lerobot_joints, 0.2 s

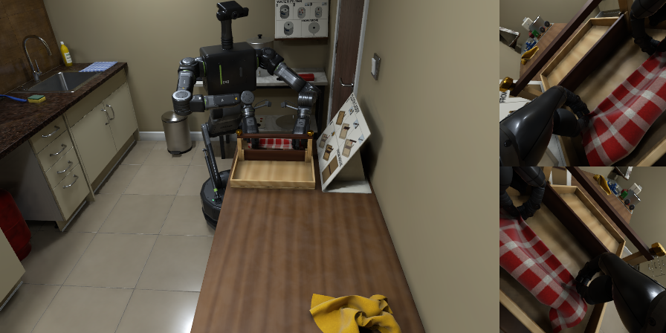R joints 82 20 -89 102 44 -91 93, 501 -26 31, -5 1 -100, 98 -20 -5, 0, tips 17 44 122, 23 56 125, 6 56 124, -10 43 56, -22 42 51. L joints 60 31 -46 82 58 -73 -3, 596 159 30, -5 3 -100, -79 61 6, 0, tips 16 -44 122, 23 -58 125, 6 -57 125, -10 -43 56, -22 -42 51. Torso joints 249. Base. Camera 1888 -482 833, -81 25 -54, 32 95 -4
{"right_j1.pos": 82.2, "right_j2.pos": 20.4, "right_j3.pos": -88.7, "right_j4.pos": 102.2, "right_j5.pos": 43.9, "right_j6.pos": -91.2, "right_j7.pos": 92.8, "right_grip.pos": 0, "right_thumb_x.pos": 16.6, "right_thumb_y.pos": 43.7, "right_thumb_z.pos": 121.9, "right_index_x.pos": 23.4, "right_index_y.pos": 56.2, "right_index_z.pos": 124.9, "right_middle_x.pos": 6.4, "right_middle_y.pos": 56.2, "right_middle_z.pos": 123.9, "right_ring_x.pos": -10.0, "right_ring_y.pos": 43.3, "right_ring_z.pos": 55.8, "right_little_x.pos": -21.8, "right_little_y.pos": 41.5, "right_little_z.pos": 51.2, "left_j1.pos": 60.3, "left_j2.pos": 31.1, "left_j3.pos": -46.4, "left_j4.pos": 82.2, "left_j5.pos": 58.3, "left_j6.pos": -73.1, "left_j7.pos": -3.0, "left_grip.pos": 0, "left_thumb_x.pos": 15.8, "left_thumb_y.pos": -44.2, "left_thumb_z.pos": 122.2, "left_index_x.pos": 23.1, "left_index_y.pos": -57.8, "left_index_z.pos": 125.3, "left_middle_x.pos": 5.7, "left_middle_y.pos": -57.1, "left_middle_z.pos": 124.8, "left_ring_x.pos": -10.0, "left_ring_y.pos": -42.9, "left_ring_z.pos": 55.9, "left_little_x.pos": -21.8, "left_little_y.pos": -41.9, "left_little_z.pos": 50.8, "t1.pos": 248.7, "forward.pos": 0.0, "left.pos": 0.0, "turn_left.pos": 0.0}

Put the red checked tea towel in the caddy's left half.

{"right_j1.pos": 82.4, "right_j2.pos": 21.0, "right_j3.pos": -89.1, "right_j4.pos": 102.6, "right_j5.pos": 42.0, "right_j6.pos": -90.8, "right_j7.pos": 93.1, "right_grip.pos": 0, "right_thumb_x.pos": 16.7, "right_thumb_y.pos": 52.6, "right_thumb_z.pos": 118.8, "right_index_x.pos": 22.5, "right_index_y.pos": 49.5, "right_index_z.pos": 122.8, "right_middle_x.pos": 5.4, "right_middle_y.pos": 50.1, "right_middle_z.pos": 121.8, "right_ring_x.pos": -10.2, "right_ring_y.pos": 43.6, "right_ring_z.pos": 55.5, "right_little_x.pos": -21.2, "right_little_y.pos": 40.7, "right_little_z.pos": 51.5, "left_j1.pos": 60.2, "left_j2.pos": 30.9, "left_j3.pos": -45.9, "left_j4.pos": 81.9, "left_j5.pos": 58.3, "left_j6.pos": -72.0, "left_j7.pos": -3.3, "left_grip.pos": 0, "left_thumb_x.pos": 16.3, "left_thumb_y.pos": -54.5, "left_thumb_z.pos": 118.0, "left_index_x.pos": 21.8, "left_index_y.pos": -50.5, "left_index_z.pos": 122.8, "left_middle_x.pos": 5.4, "left_middle_y.pos": -50.5, "left_middle_z.pos": 121.8, "left_ring_x.pos": -10.1, "left_ring_y.pos": -42.5, "left_ring_z.pos": 55.9, "left_little_x.pos": -21.3, "left_little_y.pos": -41.6, "left_little_z.pos": 50.9, "t1.pos": 248.8, "forward.pos": 0.2, "left.pos": 0.0, "turn_left.pos": 0.0}
